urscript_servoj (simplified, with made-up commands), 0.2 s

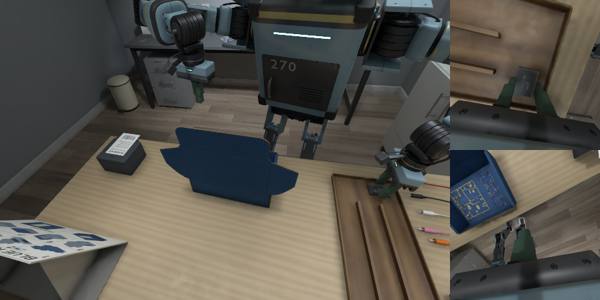R joints 130 56 -101 125 105 -89 68, 378 -239 232, 0 0 -100, 0 -100 0, 0. L joints 105 84 -115 129 76 -61 -29, 320 355 23, 4 -15 -99, -97 -25 0, 35. Torso joints 472. Base. Camera 877 153 602, -61 -38 -70, -48 88 -7
right: servoj([2.2729, 0.9802, -1.7663, 2.1856, 1.8245, -1.5558, 1.1838])
right: rq_move(255)
left: servoj([1.8374, 1.4609, -2.0074, 2.2462, 1.3318, -1.0662, -0.5026])
left: rq_move(173)
set_torso([0.472])
set_base([0.000, 0.000, 0.0000])

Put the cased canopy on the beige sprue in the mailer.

right: rq_move(254)
left: rq_move(182)
set_base([0.000, 0.000, -0.0001])
